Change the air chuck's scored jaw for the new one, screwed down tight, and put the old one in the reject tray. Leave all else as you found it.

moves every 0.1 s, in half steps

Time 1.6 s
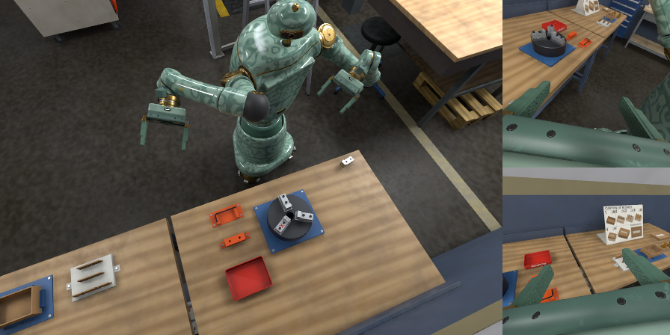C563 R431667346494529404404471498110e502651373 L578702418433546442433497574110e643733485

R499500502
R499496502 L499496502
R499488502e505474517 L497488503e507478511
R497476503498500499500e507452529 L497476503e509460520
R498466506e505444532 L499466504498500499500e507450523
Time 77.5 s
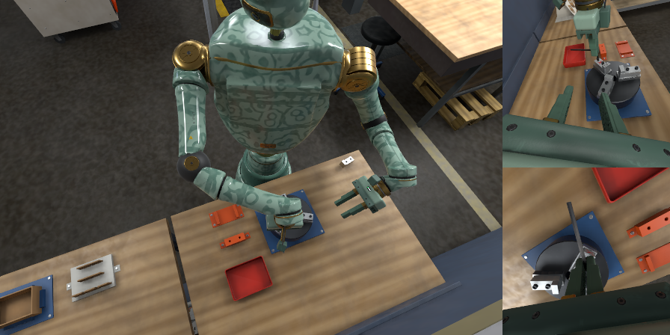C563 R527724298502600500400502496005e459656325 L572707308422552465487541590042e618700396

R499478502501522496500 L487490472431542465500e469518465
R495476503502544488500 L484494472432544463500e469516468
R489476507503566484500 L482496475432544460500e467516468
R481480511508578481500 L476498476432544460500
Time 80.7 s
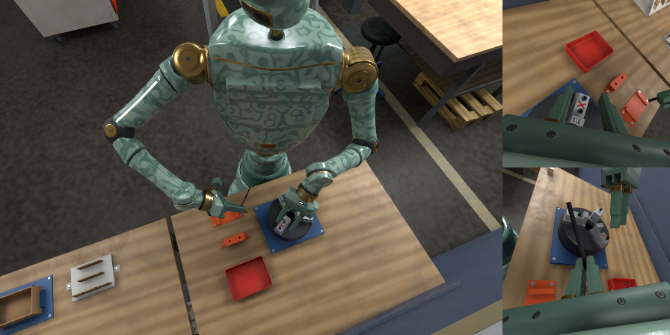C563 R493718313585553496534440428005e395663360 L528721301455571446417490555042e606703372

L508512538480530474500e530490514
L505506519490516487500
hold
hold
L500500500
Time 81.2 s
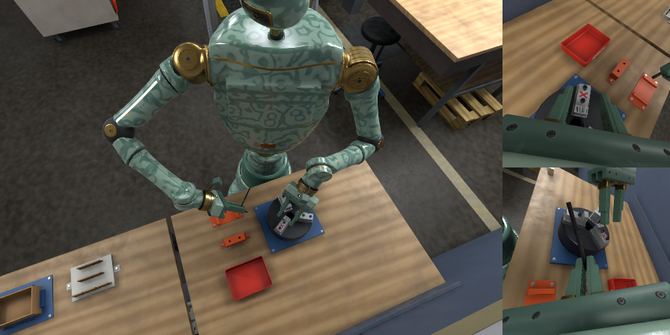C563 R493718313585553496535440428005e395663360 L529722304456571446423501564042e611701374

hold
L498506499
L497514497
L495528493
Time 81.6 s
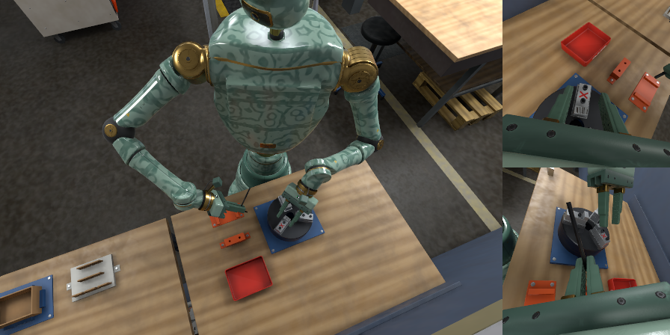C563 R493718313585553496535440428005e395663360 L528725304456571446423501564042e610702374

L493536492
L493538492
L495536493
L497526495
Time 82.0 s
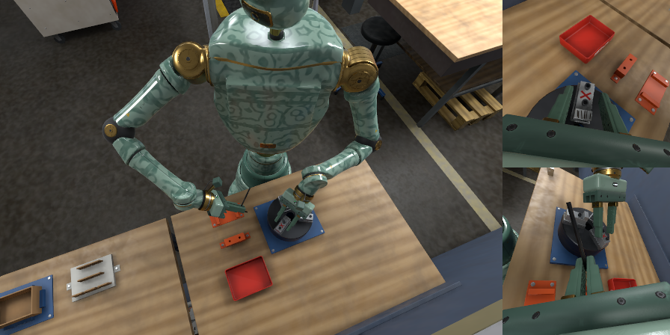C563 R493718313585553496535440428005e395663360 L527733302456571446423501564042e609702374

L497516497
L497508500
L500504500
L500502500
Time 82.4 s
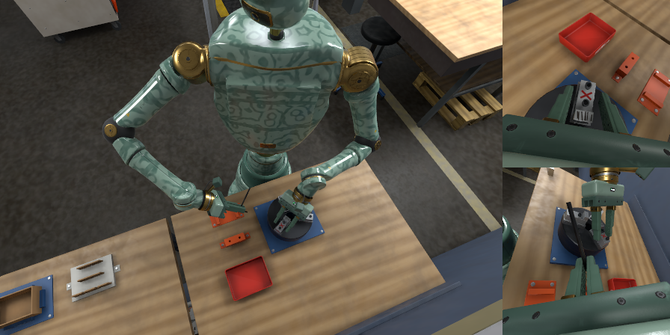C563 R493718313585553496535440428005e395663360 L527735302456571446423501564042e609703374

hold
hold
L502498501500500500460
L502498501500500500460e495504506
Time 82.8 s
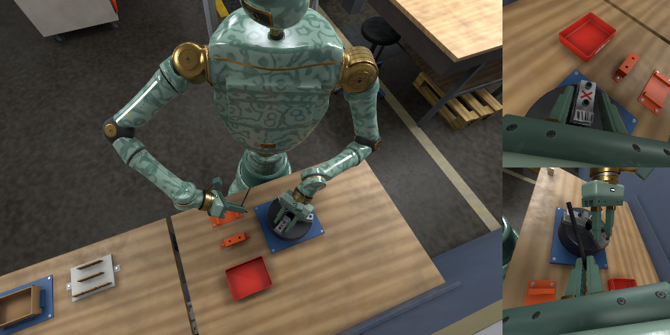C563 R493718313585553496535440428005e395663360 L527735302456571446423501564026e609703374

L500500500500500500460e493504505
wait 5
L500498500
L500496500
L500494500
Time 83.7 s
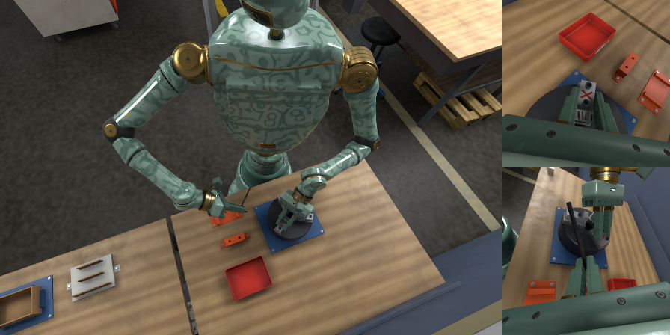C563 R493718313585553496535440428005e395663360 L527735302456572446423501564024e608703375

L500492500
L500492500
L500492500
hold
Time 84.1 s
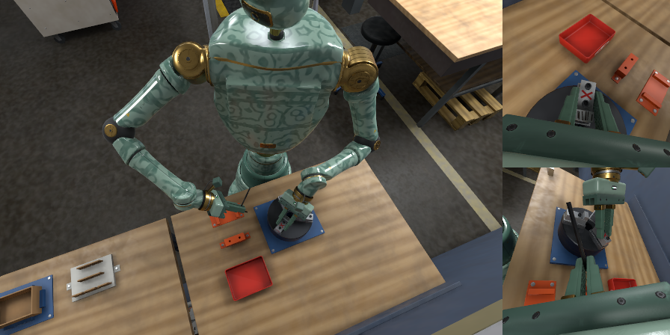C563 R493718313585553496535440428005e395663360 L527733302456572446423501564024e608703375

L499492502
L500484503
L500474500
L494462488
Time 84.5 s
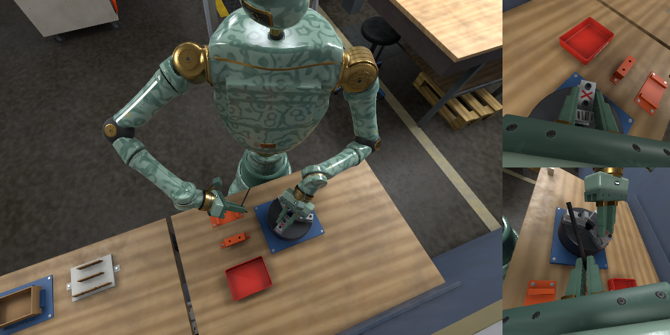C563 R493718313585553496535440428005e395663360 L527730302456571446423501564024e608703374

L483454473500498500500
L468460454
L453476434500498500500e436502443
L444506419500496500500
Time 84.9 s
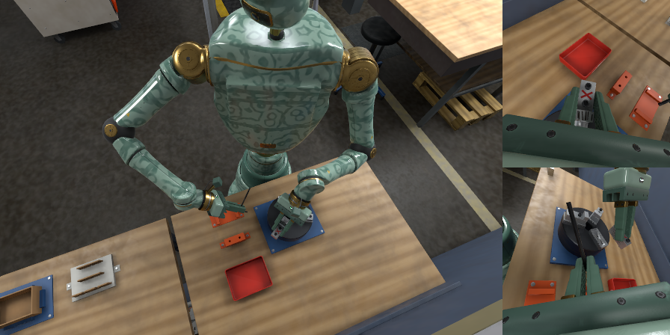C563 R493718313585553496535440428005e395663360 L520723292457572445422501563024e600703364

L439534413500496500500
L439548413500496500500
L442552412499496502500
L444554416499496502500e421478454
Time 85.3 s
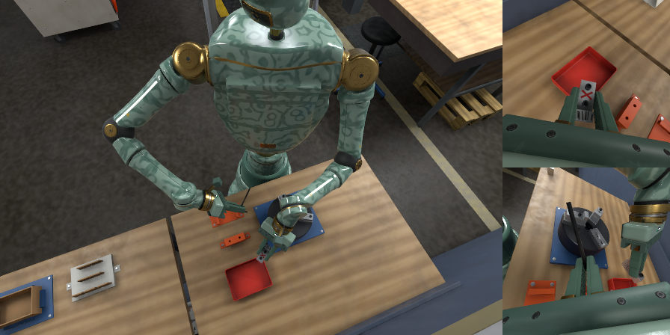C563 R493718313585553496535440428005e395663360 L507732273458572444420501560024e584700351

L449554426498496499500
L464546446498496499500
L479534468
L493518487
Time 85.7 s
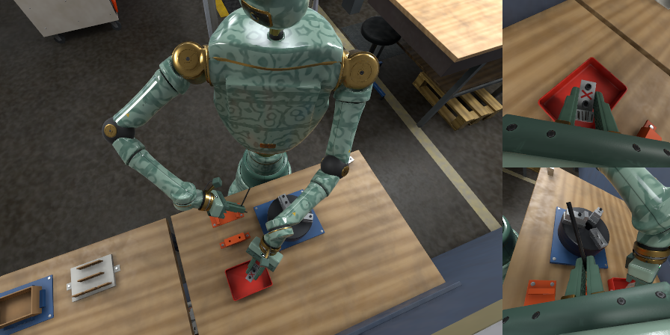C563 R493718313585553496535440428005e395663360 L499742260460572443419501559024e570694344

hold
L502500501
hold
hold
L500508500
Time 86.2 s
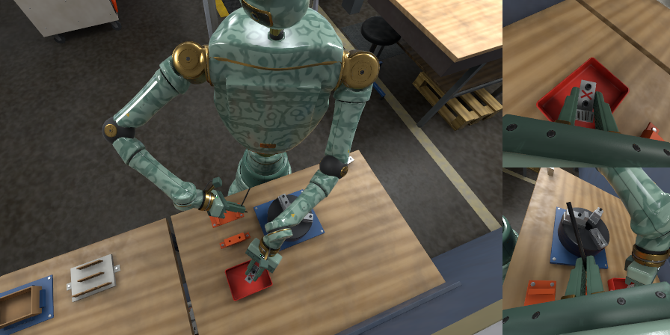C563 R493718313585553496535440428005e395663360 L499743260460572443419501559024e570694343

L500516500
L500526500499500502500
L502534501
L502530501
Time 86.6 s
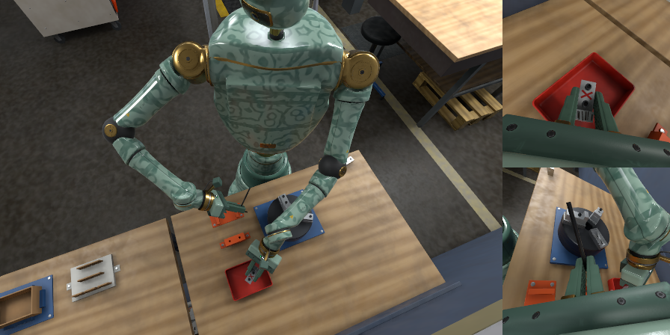C563 R493718313585553496535440428005e395663360 L499748259460571443419501559024e568694343

L499522502
L499514502
L499510502
L502508501e502496494
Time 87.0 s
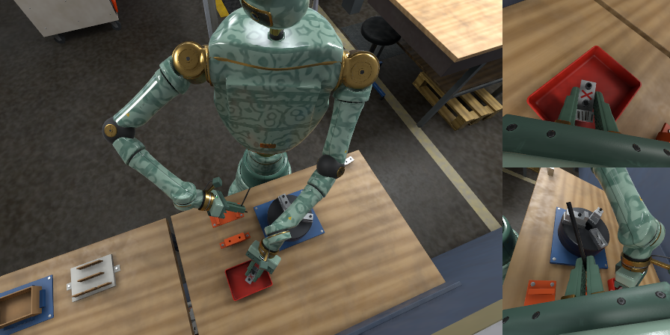C563 R493718313585553496535440428005e395663360 L499752260460571443419501559024e567694343

L502504501e505494491
L502502501e504496495
Le500500497
hold
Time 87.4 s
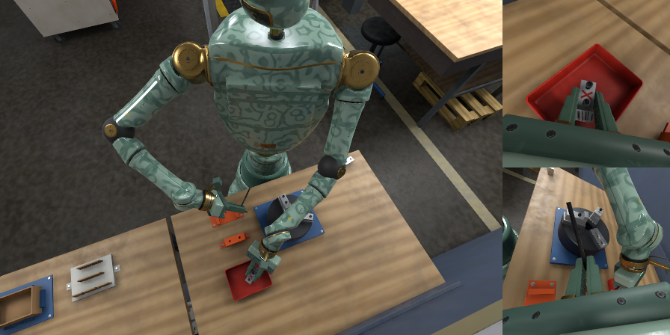C563 R493718313585553496535440428005e395663360 L499753260460571443419501559024e568693342

hold
L500500500500500500514
hold
hold
hold
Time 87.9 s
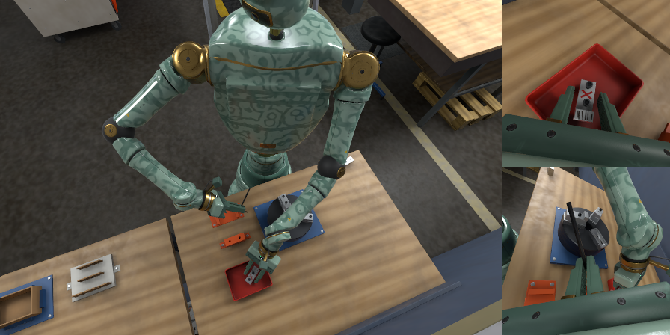C563 R493718313585553496535440428005e395663360 L499753260460571443419501559038e567693342

L502496501
L502486501
L503476503500498500500
L513460503506494502500
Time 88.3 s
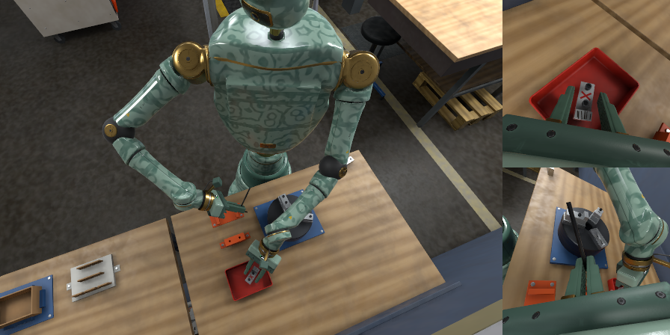C563 R493718313585553496535440428005e395663360 L499750260460572443418501558038e569693342

L531450509512488504504
L561452523521476509500
L588460540530464514500
L601460556536456516500
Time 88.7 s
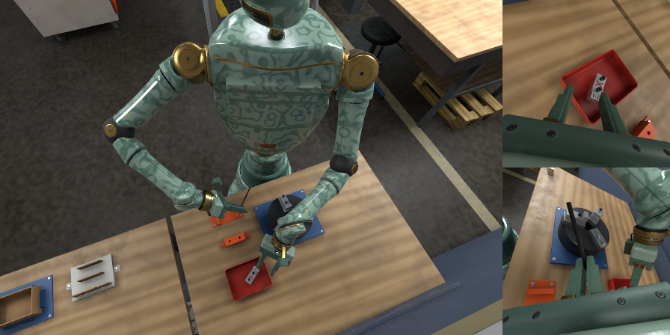C563 R493718313585553496535440428005e395663360 L514740266465578448409485538042e580697347

L603458567536452516500e554530554
L603448576536450513500e545528556
L600440580537450512500e534522550
L597444583535448510500e526518547
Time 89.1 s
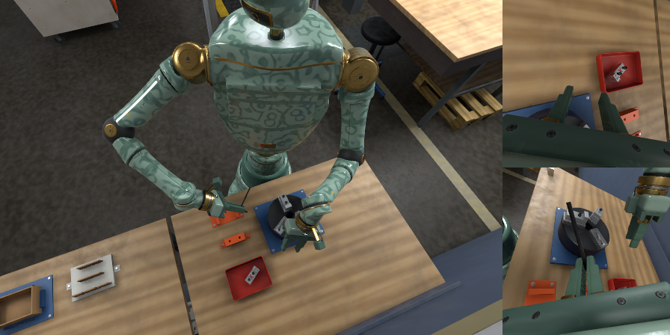C563 R493718313585553496535440428005e395663360 L535728282474587458405470497042e590703358

L596456585534446509500e521516548
L595478586532446505500e519518553
L593500585530446504500e518516561
L591520576529444503500e520514562
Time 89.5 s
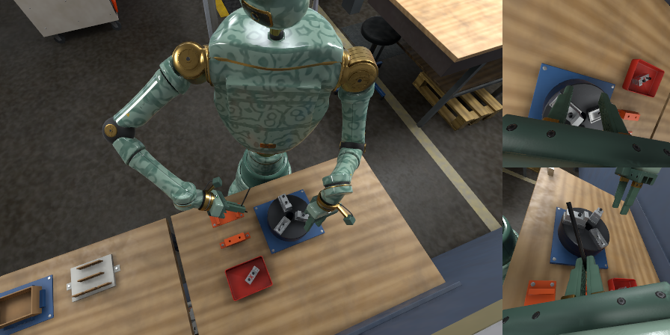C563 R493718313585553496535440428005e395663360 L555724301484594469416470454042e595706371

L589534564529442503500e520508558
L590548547527442501500e520506549
L593556534525440497500e516502541
L599550531524440496500e515500535
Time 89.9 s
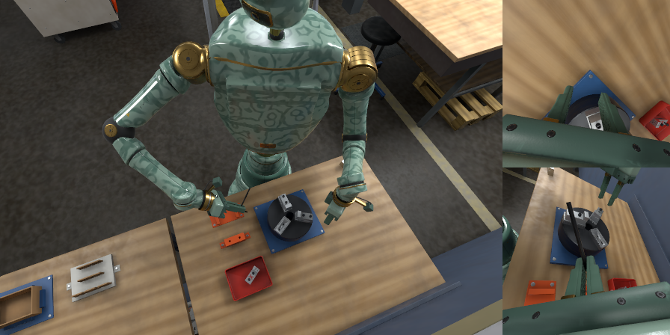C563 R493718313585553496535440428005e395663360 L574734310494598482445482419042e599708382

L603536534521440496500e518498532
L610522545518440494500e524496534
L616512557518442491500e550484540
L612508585516440490500e585462563
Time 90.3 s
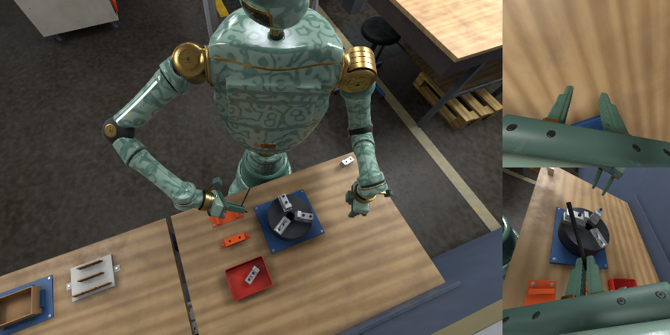C563 R493718313585553496535440428005e395663360 L598738321504600494485495401042e606706390

L605506615514440488500e588450594
L589508648513440484500e549454627
L564512672513440484500e502460653
L527520683511442483500e458460664
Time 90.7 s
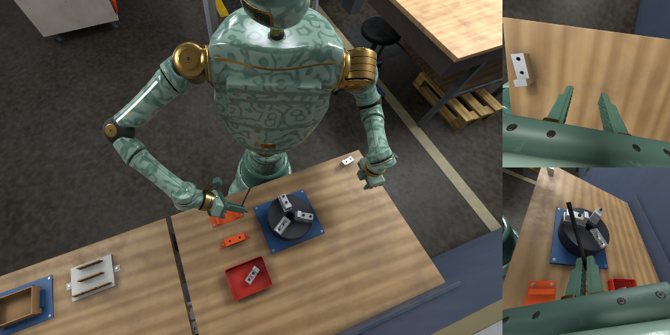C563 R493718313585553496535440428005e395663360 L614740353514599506529502404042e616697416

L491526680509446482500e429454658
L466522642507458485500e419462620
L455518595504470488500e420478577
L467512548503484493500e448492535
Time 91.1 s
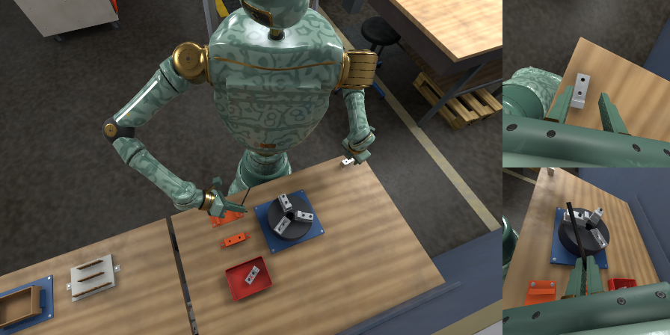C563 R493718313585553496535440428005e395663360 L607744380521597515555501416042e601689443

Le480498509
hold
hold
L500510500
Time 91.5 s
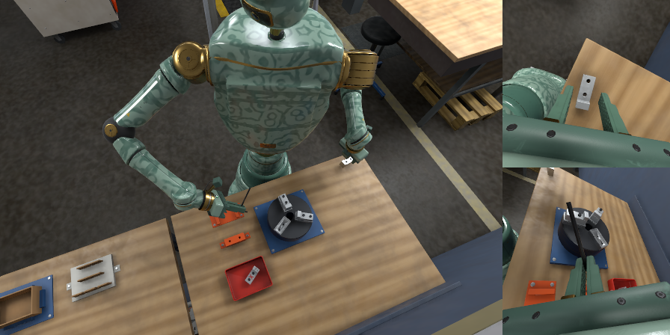C563 R493718313585553496535440428005e395663360 L607745380522596516555501417042e598688444

L502520501500502500500
L504532501500504500500
L504538501500504500500
L503534503
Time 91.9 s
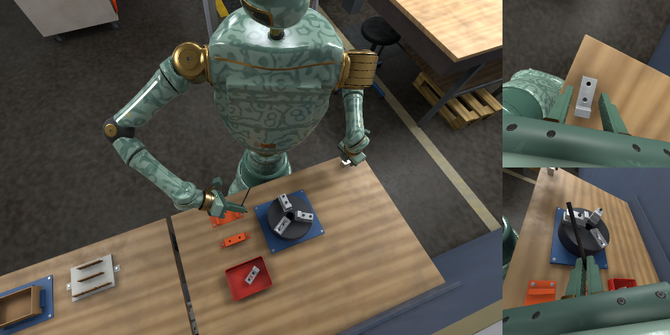C563 R493718313585553496535440428005e395663360 L607752381522596515553501415042e601688443

L502522501
L500512500
L500506500
hold
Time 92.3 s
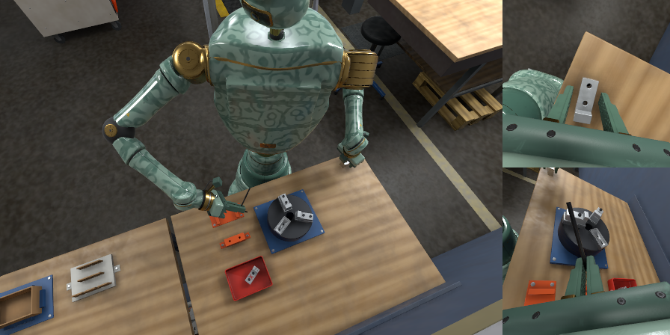C563 R493718313585553496535440428005e395663360 L608755381522596515553501415042e602688443

hold
L500500500500500500460
L500500500500500500460
L500500500500500500462
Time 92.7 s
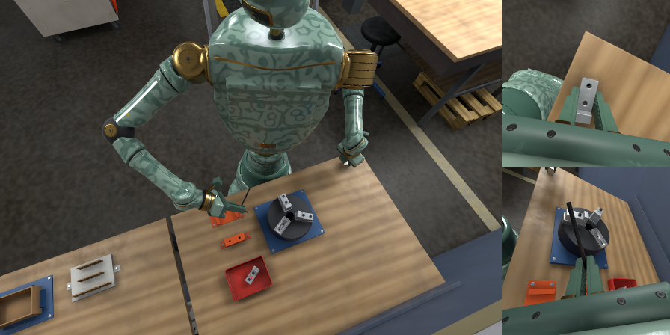C563 R493718313585553496535440428005e395663360 L608755381522596515553501415024e602688443

hold
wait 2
L509490495500504503500
L525476479500508503500
L565458432502526507500
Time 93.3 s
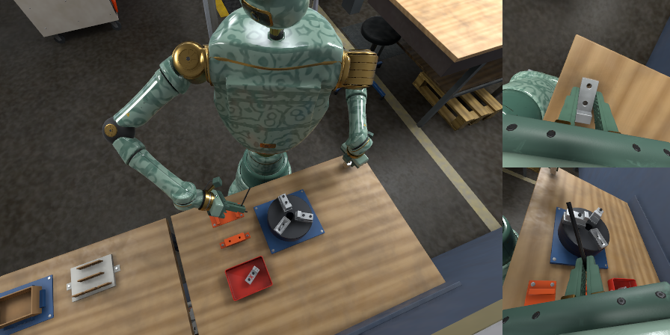C563 R493718313585553496535439428005e395663360 L611751377521597514549502413024e604688442

L596442377504546511500
L578434327505566517500
L530436306503576518500e603506318
L464440325502582517500e562502327
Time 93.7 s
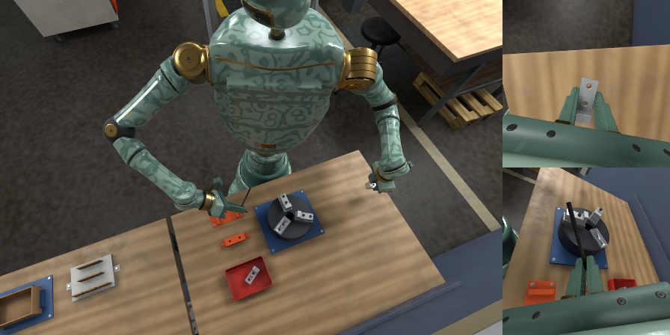C563 R494718313585553496535440428005e395663360 L624738340515598509500509400024e627690411

L409448358497582516500e521504353
L376458390495584516500e502502370
L363464415495584516500e485504388
L359468433494584513500e475502397
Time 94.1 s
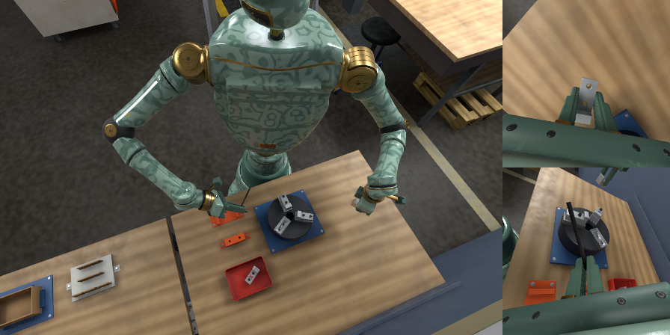C563 R493718313585553496535440428005e395663360 L598730318508600501441505419024e629690382

L359472446494584513500e459508411
L363476459493584512500e453510424
L367478470490584510500e446514436
L375478479488586508500e436524451
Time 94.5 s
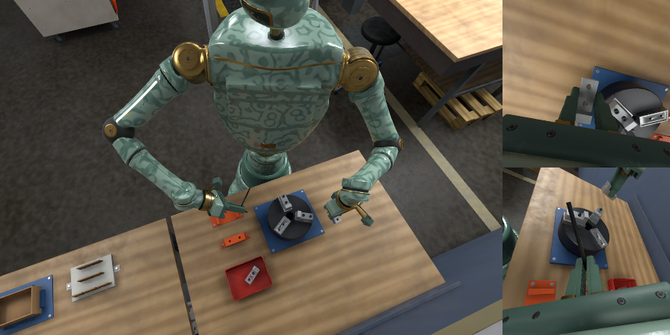C563 R493718313585553496535440428005e395663360 L571725309500600493405498469024e620692364

L380480486487584507500e439520458
L385484493483584505500e445514463
L390490496482584503500e438520475
L390496493482582501500e424526483
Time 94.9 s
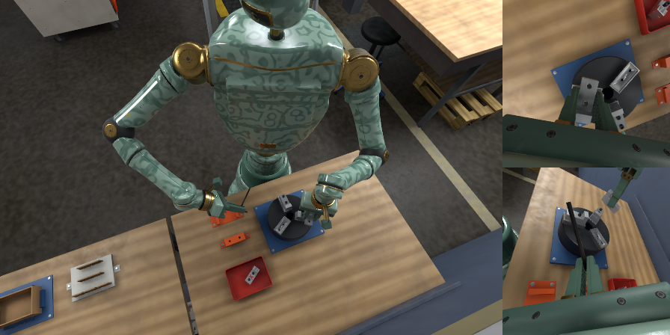C563 R493718313585553496535440428005e395663360 L548722306491599486405496531024e607695356

L389502488482574501500e419524486
L399514485484556500500e422520491
L413528487489536501500
L445538495
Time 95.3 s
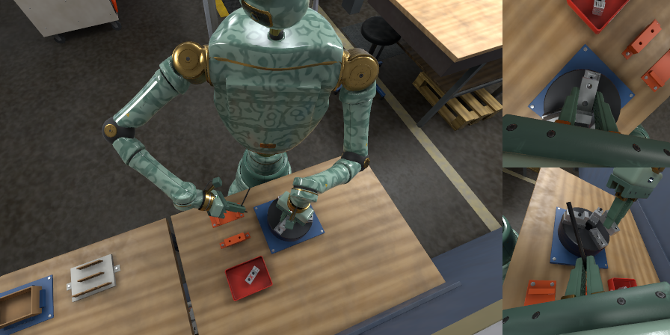C563 R493718313585553496535440428005e395663360 L529727302486597481423501563024e592699353

L476542501497504503500
L492536504
L495526503
L496514502500500500500
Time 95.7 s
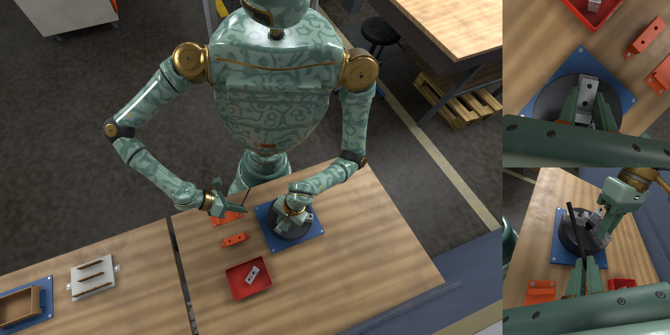C563 R493718313585553496535440428005e395663360 L527734303485597481423500564024e591701355

L497504503
hold
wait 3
L500500500
L500502500
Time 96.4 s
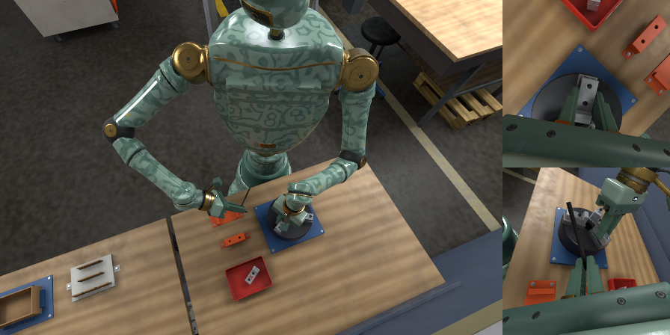C563 R493718313585553496535440428005e395663360 L527734303485597481423500564024e590701355

L503504500
L503504500500498500500
L502504501
L499504502
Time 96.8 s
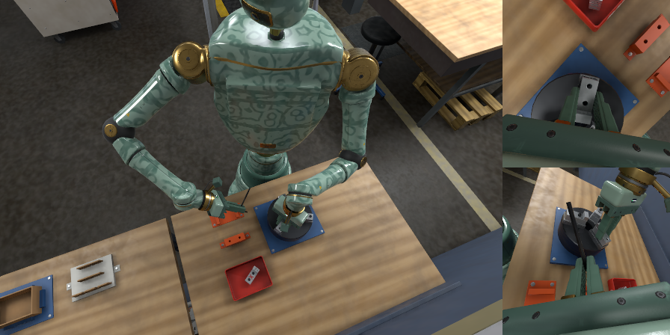C563 R493718313585553496535440428005e395663360 L528735303485597481423500563024e591701356

L500504500
L500502500
L502502501
hold
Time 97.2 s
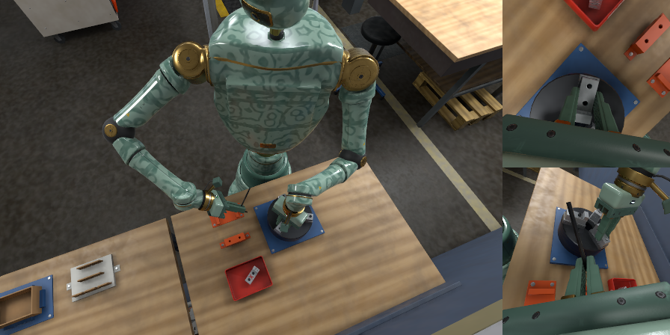C563 R493718313585553496535440428005e395663360 L528736303485597481423500563024e591701356

hold
L499500502500500500512
hold
L500500500
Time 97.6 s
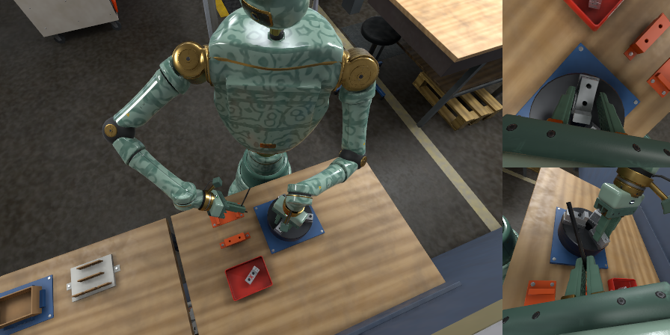C563 R493718313585553496535440428005e395663360 L527736303485597481423500563036e591701356

hold
L500492500
L500480500
L492466491499500502500e488498490
L481454472493500505500
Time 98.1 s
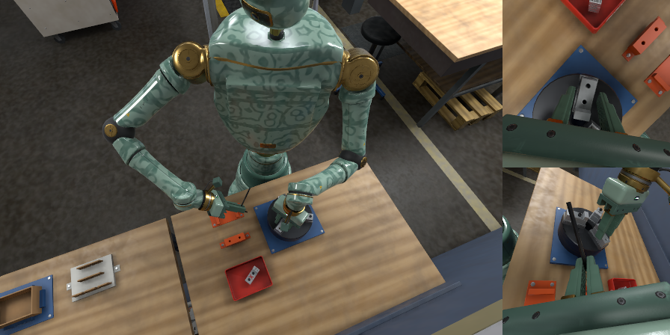C563 R493718313585553496535440428005e395663360 L527733302485597481423500563036e590701355

L464460446488498508485
L444482419483496512500
L432506402479496516500
L430522395475496518500
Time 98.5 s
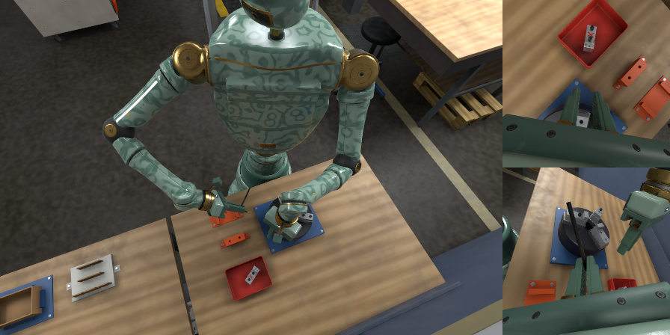C563 R493718313585553496535440428005e395663360 L516728286477592470421501562021e582697347

L435534399475496518500
L437544406475496518500
L449546423477496515500
L466540450483496512500
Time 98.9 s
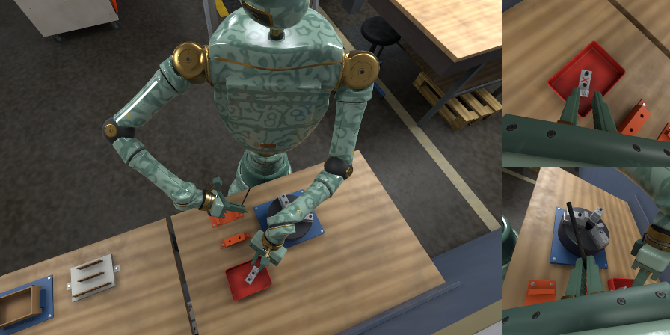C563 R493718313585553496535440428005e395663360 L503737266468583455419501559021e572693341

L484526475488498508500
L495512491
hold
hold
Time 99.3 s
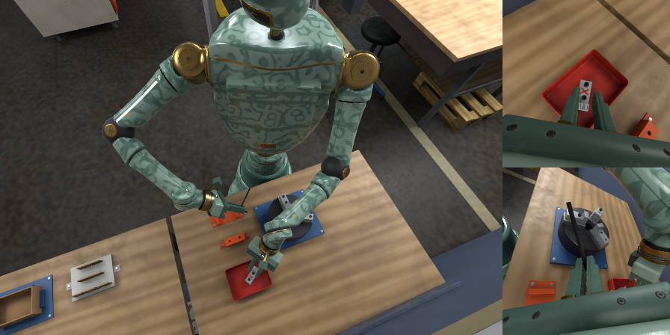C563 R493718313585553496535440428005e395663360 L501741262466580450419501558021e570692341

hold
L500506500
L498516496
L497524495
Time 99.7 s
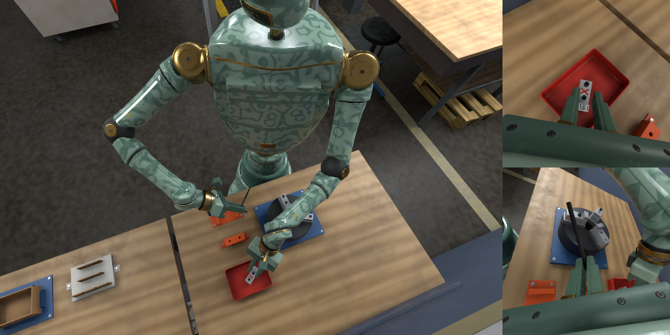C563 R493718313585553496535440428005e395663360 L501742262465579450419501558021e570692341

L495528493
L495526496
L498518499
L500510500
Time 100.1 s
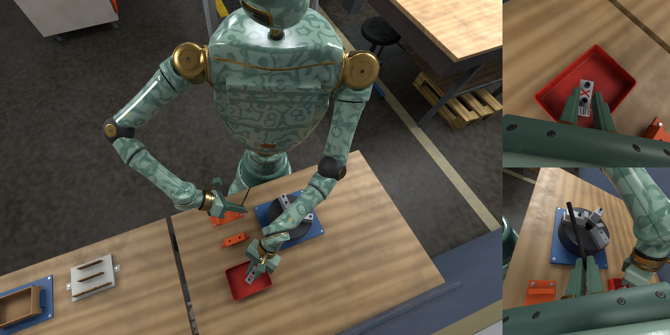C563 R493718313585553496535440428005e395663360 L500748261465579450419501558021e567691340

L500504500
hold
hold
L502500501500500500479
